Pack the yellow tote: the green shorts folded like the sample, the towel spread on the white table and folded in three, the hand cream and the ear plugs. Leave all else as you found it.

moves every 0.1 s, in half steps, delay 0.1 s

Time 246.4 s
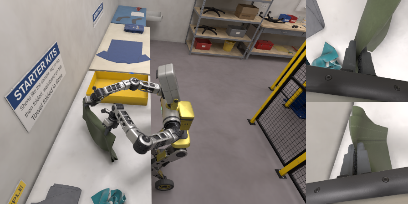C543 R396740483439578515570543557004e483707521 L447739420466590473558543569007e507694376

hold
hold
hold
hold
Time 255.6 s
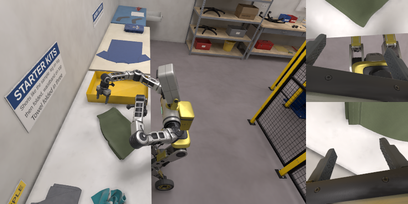C543 R419748507481597483584508447079e487711556 L504739452508600497528501596107e503693382

R483496501490518496500 L500472496501494498500
R484498500490516496500 L499474497501496498500
R486498501491516499500 L499476497501496498500
R491498499496510500500 L499486497
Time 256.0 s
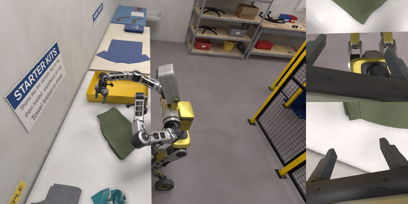C543 R416747507481596479577501436079e486712554 L504733451509600498525500597107e504691382

R497498501
R500500500
hold
hold
hold
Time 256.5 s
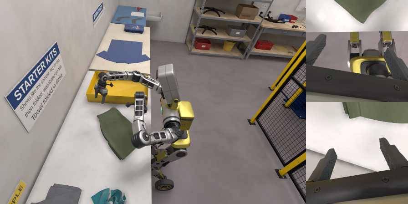C543 R415747507481596479575500434079e486712554 L503732451509600498524500597107e504691382

L500502500
hold
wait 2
R508516510501502494503
R518536520504504490495
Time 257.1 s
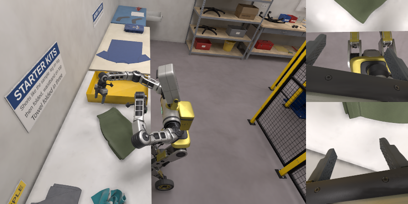C543 R415747507481596479575500433079e486712554 L504732451509600498524500597107e504691382

R524550526506504487500
R525556527507502485497
R525564527507502485500
R524570526506504487500
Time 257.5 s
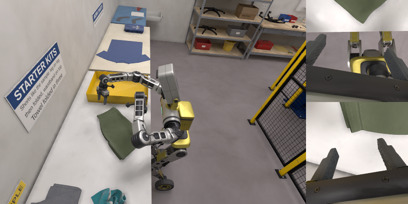C543 R420758512490598483573496432072e487717559 L504732451509600498524500597107e504691382

R520574524505504489500
R516576519505502491500
R510576511504500493500
R506574506502500497503
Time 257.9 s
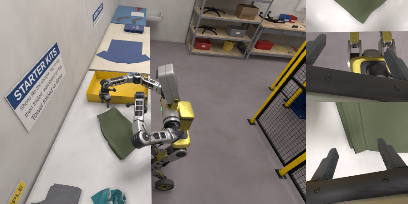C543 R424774517497599487571493430072e488724561 L503732451509600498524500597107e504691382

R503572502
R500568500500500500495e499524497
R500562500
R500552500
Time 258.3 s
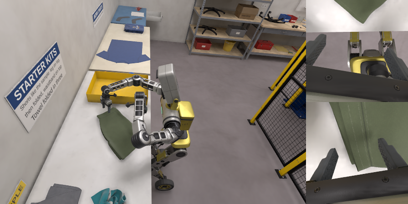C543 R424789517498599488571493430070e488729561 L503732451509600498524500597107e504691381

R500532500 L500502500
hold
hold
hold
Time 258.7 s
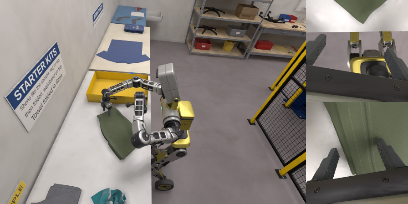C543 R425795518498599488571493430070e488731560 L503732451509600498524500597107e504691381

R500500500
R500504500
R500512500
R500518500
R500518500
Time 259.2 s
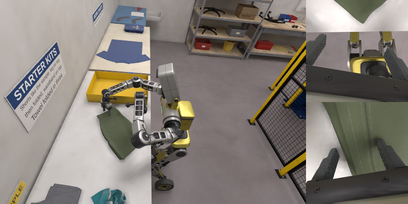C543 R425797518498599488571493430070e488732560 L503732451509600498524500597107e504691381

R500516500
R500512500
R500510500
R500510500
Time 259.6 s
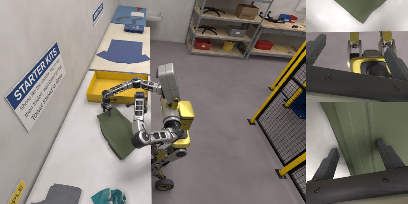C543 R425799518497599488571493430070e488733560 L504732451509600498524500597107e504691381

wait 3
R501510498498500499500
hold
hold
R501510498498500499495
R504510498
R505510496498500496490
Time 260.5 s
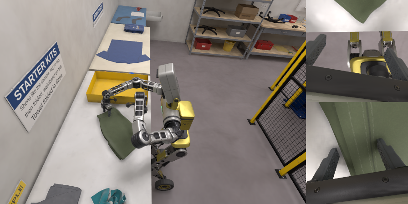C543 R424799518497599488571494429066e488733560 L504732451509600498524500597107e504691381

R507510493
R507510493498500496492
R510510492
R510512492497498498495
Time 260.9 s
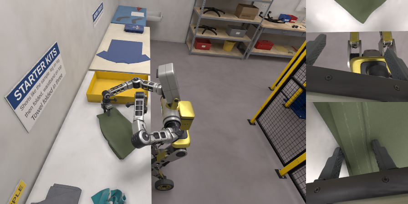C543 R425799517498599488570493429054e488733560 L504732451509600498524500597107e504691381

R511512490496498495500
R511512490496500495494
R512512488496500495500
R511512490496498495494
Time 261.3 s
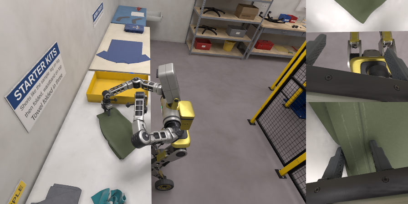C543 R426799516498599486570492429045e488734560 L504732451509600498524500597107e504691381

R512512488
R511512490496500495493
R512512488494500494500
R511512490494498494495
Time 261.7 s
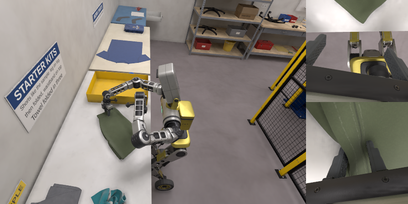C543 R427799515499599485570490430034e488734561 L504732451509600498524500597107e504691381

R512512488495498492500
R511512490495498492493
R512512488495498492500
R510512492494500494494
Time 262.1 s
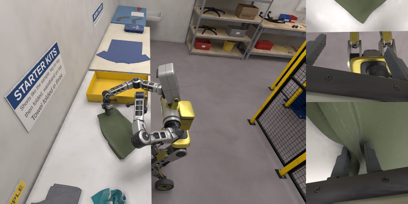C543 R427799514502598482571486431024e488734560 L504732451509600498524500597107e504691381

R511514490493498493500
R510514492494498494493
R511514490497498493500
R511512490499500495491
